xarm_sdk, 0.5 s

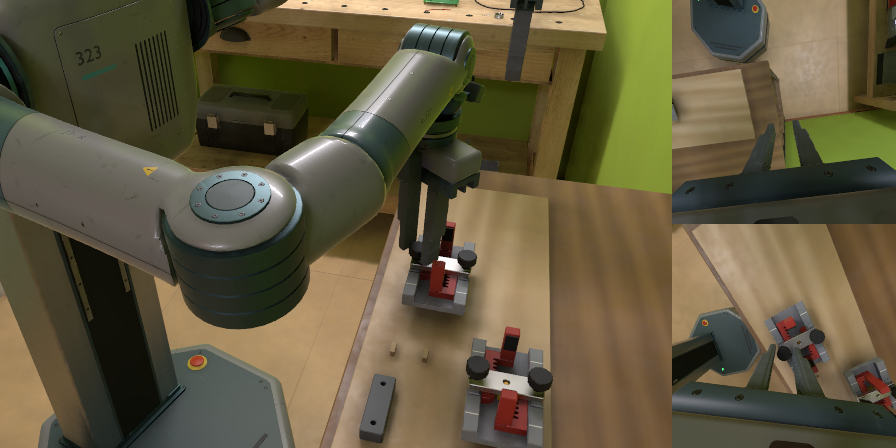R 513 98 85, 0 0 -100, 93 -36 0, 31. L 491 501 186, 0 0 -100, -29 96 0, 33. Base. Camera 767 -527 608, -42 69 -59, 85 52 -1
right.set_servo_cartesian([512.8, 98.3, 84.7, -179.9, 0.0, 69.2])
right.set_gripper_position(206)
left.set_servo_cartesian([490.7, 500.8, 186.4, -179.8, -0.3, -163.0])
left.set_gripper_position(217)
base.move(0.0, 0.0, 0.0)

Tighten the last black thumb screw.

right.set_servo_cartesian([513.5, 98.0, 84.8, -180.0, -0.1, 69.8])
right.set_gripper_position(195)
left.set_servo_cartesian([490.6, 500.7, 186.6, -179.8, -0.3, -163.0])
base.move(0.1, 0.2, 0.0)
